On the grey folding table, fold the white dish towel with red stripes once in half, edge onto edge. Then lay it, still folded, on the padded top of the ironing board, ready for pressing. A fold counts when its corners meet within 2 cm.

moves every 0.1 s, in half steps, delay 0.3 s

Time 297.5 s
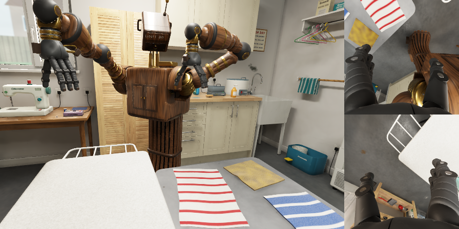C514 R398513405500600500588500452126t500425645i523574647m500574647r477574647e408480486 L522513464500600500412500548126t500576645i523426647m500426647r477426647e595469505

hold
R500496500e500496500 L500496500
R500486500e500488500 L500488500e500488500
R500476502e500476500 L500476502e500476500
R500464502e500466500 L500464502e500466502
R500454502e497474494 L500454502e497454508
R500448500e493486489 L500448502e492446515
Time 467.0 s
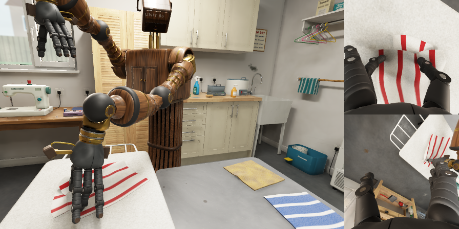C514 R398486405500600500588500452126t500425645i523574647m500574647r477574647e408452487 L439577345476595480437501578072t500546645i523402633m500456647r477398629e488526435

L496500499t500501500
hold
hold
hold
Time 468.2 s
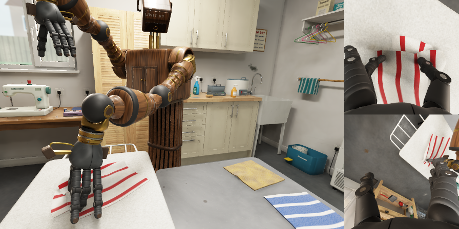C514 R398485405500600500588500452126t500425645i523574647m500574647r477574647e408452487 L438577345476595480437501578073t500546645i523402633m500456647r477398629e487525435

L502504500m500499500
L500504500
hold
Lt500498500m500498500
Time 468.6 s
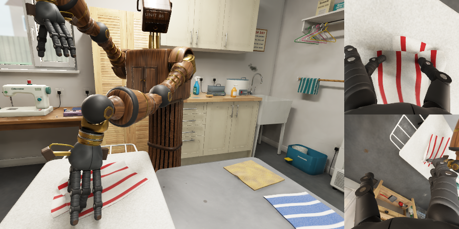C514 R398485405500600500588500452126t500425645i523574647m500574647r477574647e407454486 L438578345476595480437500578073t500547645i523402633m500456647r477398629e487525434

L496504501500502500500t500505501m500490500
R500500500 L490504503500506500500t500506501m500489500
L483504506500508498500t500508500m500489499
L479504507500508498500m500496500
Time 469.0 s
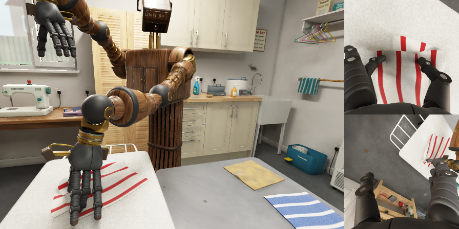C514 R398485405500600500588500452126t500425645i523574647m500574647r477574647e407453486 L438578345476595480438500578074t500547645i523402633m500456647r477398629e487524434

L477504507500508500500t500507499m500501500
L479502505498510500500t500507499m500503500
L483502506498508498500
Lt500505500
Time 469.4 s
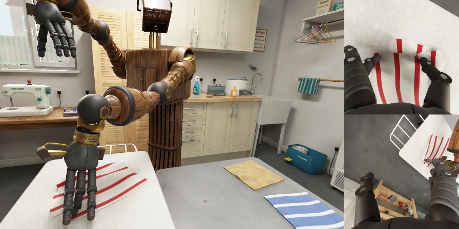C514 R398485405500600500588500452126t500425645i523574647m500574647r477574647e408452486 L435578345475595482442500581088t500551645i523402633m500445646r477398629e486522434

hold
Lt500503500
L498502502500500500500t500502500
hold
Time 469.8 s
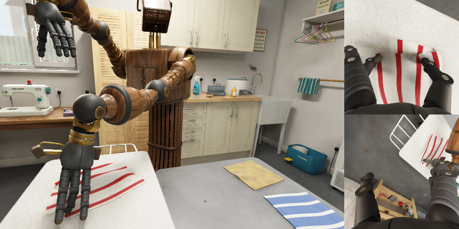C514 R398485405500600500588500452126t500425645i523574647m500574647r477574647e408452486 L432578346475595483446501584089t500555645i523402633m500448646r477398629e484519434

Lt500501500
L500492500t500495500m500505500
L502472502
L503456504500496498500t500495500
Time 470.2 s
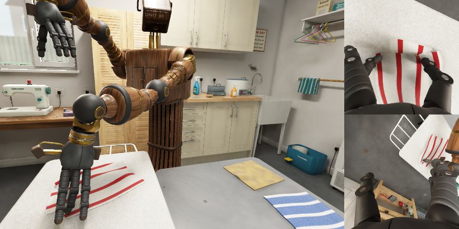C514 R398485405500600500588500452126t500425645i523574647m500574647r477574647e408452486 L432578346475595483446501584089t500555645i523402633m500448646r477398629e484519434

L507452511502488496500t500499500m500503500
L506460517504478497500t500494501i500497497m500511500r500503502
L504476517504470497500t500501500i500495496m500503500r500500499
L504488515505466495500t500499500i500496496m500497500r500499499
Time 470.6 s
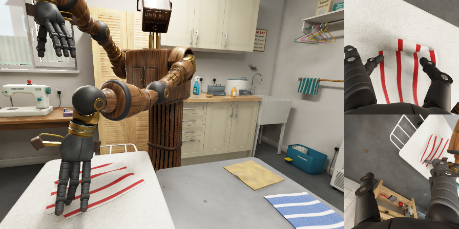C514 R398486405500600500588500452126t500425645i523574647m500574647r477574647e408453486 L433572347476596483444501583081t500551645i523402633m500452646r477398629e484521434

L506490513504464497500
L506490515506464497500t500499500i500496496
L508490519506466497500i500498498
L508488519504466497500
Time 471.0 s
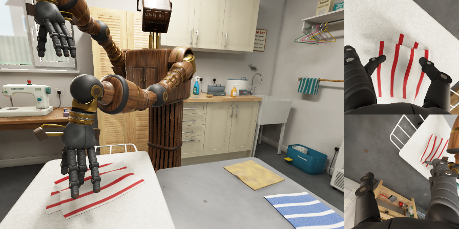C514 R398486405500600500588500452126t500425645i523574647m500574647r477574647e408453486 L434567350483597481426500568077t500550645i523401632m500455646r477398629e483524436

R500498502 L506492517505464495500
R496500499 L502494514507464495500i500498498
L500496516506466497500
L502496516506466497500
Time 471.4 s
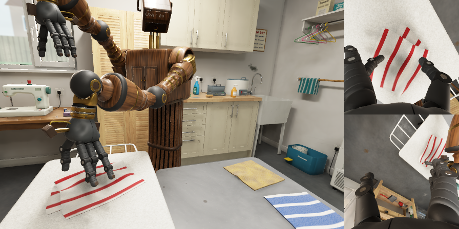C514 R398485405500600500588500452126t500425645i523574647m500574647r477574647e408452486 L436565354490598481411500545079t500549645i523403634m500453646r477397629e482527438

L506496515506464499500
L508496513506464501500
L508500513506466501500
R502500500 L506500513506466501500
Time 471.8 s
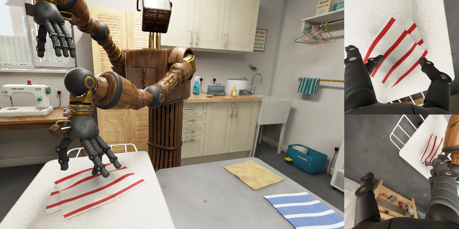C514 R398486405500600500588500452126t500425645i523574647m500574647r477574647e407453486 L436564357497599485402501520079t500549645i523404635m500453646r477397629e479526439

L504502513508464501500
L504502513508464501500
L504502513506466501500
L504502513506466501500
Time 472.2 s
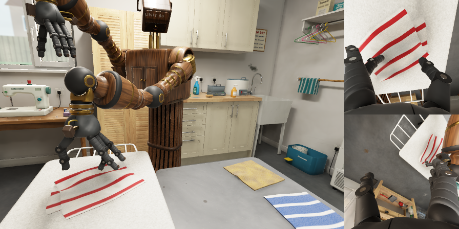C514 R398486405500600500588500452126t500425645i523574647m500574647r477574647e408452486 L438564360500599489400499493079t500549645i523404635m500453646r477397629e479526439

L504502513506464501500
L504502513508464501500
L504504513508466503500
L505502511506470503500
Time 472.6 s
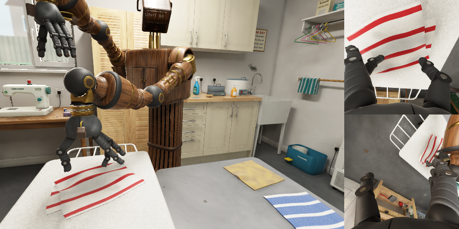C514 R398486405500600500588500452126t500425645i523574647m500574647r477574647e408452486 L439565363502600494406499466079t500549645i523404635m500453646r477397629e479526439

L505502509504476501500
L501500506502484500500
L499500504502492500500
hold
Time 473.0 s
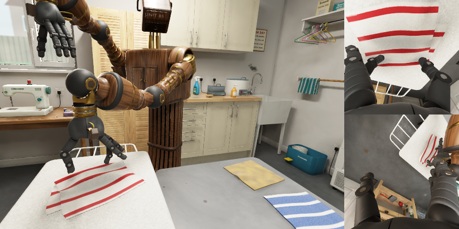C514 R398486405500600500588500452126t500425645i523574647m500574647r477574647e408452486 L440566365501600499417500444079t500549645i523404635m500453646r477397629e480527439

hold
L505512495
L507528491
L507536491
